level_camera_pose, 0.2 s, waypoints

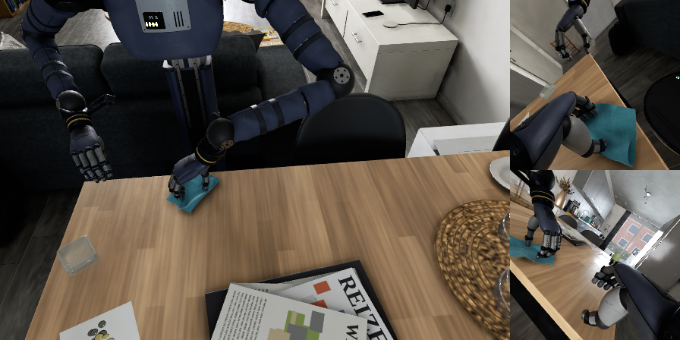R -430 657 640, 29 88 -37, 36 -46 -81, 53, tips 15 13 124, 21 81 125, 4 81 125, -13 82 122, -28 84 109. L -197 707 618, 1 100 0, 100 -1 9, 47, tips 14 -16 125, 21 -78 125, 4 -77 125, -13 -78 121, -27 -80 109. Camera 722, -2 72 69, 100 3 0
R393664410529588463536454419053t500500500i500500500m500500500r500500500l500500500 L451677404501600500600499509047t500500500i500500500m500500500r500500500l500500500

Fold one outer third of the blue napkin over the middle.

R393664410529588463536454419054 L451677404501600500596499471047
